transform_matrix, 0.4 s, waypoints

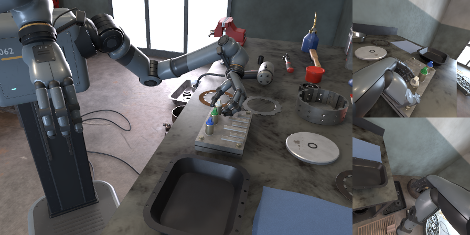R 494 34 254, 0 0 -100, 100 0 0, 96, tips 17 -13 122, 29 106 124, 6 107 125, -18 107 121. L 325 514 60, 11 -76 -64, -99 -14 -1, 42, tips 17 -17 123, 26 -76 124, 6 -76 124, -13 -40 67. Camera 1045 9 556, -77 37 -53, 43 90 0
right matrix: -0.001 1.000 -0.001 0.494 1.000 0.001 0.000 0.034 0.000 -0.001 -1.000 0.254; gripper: 0.096; thumb: 0.017 -0.013 0.122; index: 0.029 0.106 0.124; middle: 0.006 0.107 0.125; ring: -0.018 0.107 0.121
left matrix: 0.083 -0.990 0.111 0.325 -0.638 -0.138 -0.758 0.514 0.766 -0.008 -0.643 0.060; gripper: 0.042; thumb: 0.017 -0.017 0.123; index: 0.026 -0.076 0.124; middle: 0.006 -0.076 0.124; ring: -0.013 -0.040 0.067

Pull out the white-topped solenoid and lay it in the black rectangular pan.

right matrix: 0.000 1.000 -0.001 0.494 1.000 0.000 -0.001 0.033 -0.001 -0.001 -1.000 0.254
left matrix: 0.083 -0.991 0.109 0.325 -0.647 -0.137 -0.750 0.514 0.758 -0.009 -0.653 0.059; gripper: 0.026; thumb: 0.017 -0.027 0.123; index: 0.025 -0.067 0.124; middle: 0.006 -0.066 0.124; ring: -0.013 -0.040 0.066
